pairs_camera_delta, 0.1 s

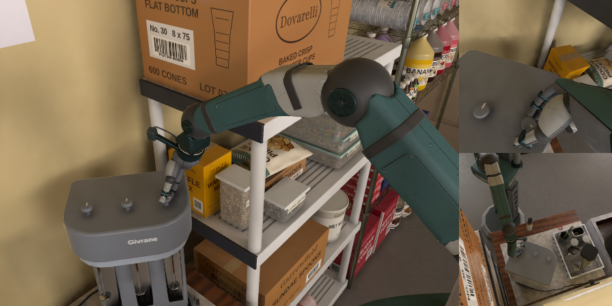R -154 103 956, -37 92 13, 0 -14 99, 32, tips 17 -3 124, 21 43 118, 5 46 118. Camera 1807, 0 -85 -52

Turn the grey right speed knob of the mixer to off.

position x=+0 y=+0 z=+0 rotation rx=+0.1 ry=+0.1 rz=-0.1 grip=-8 thumb thumb_x=+1 thumb_y=+11 thumb_z=+1 index index_x=+0 index_y=-2 index_z=-2 middle middle_x=+0 middle_y=+0 middle_z=+0
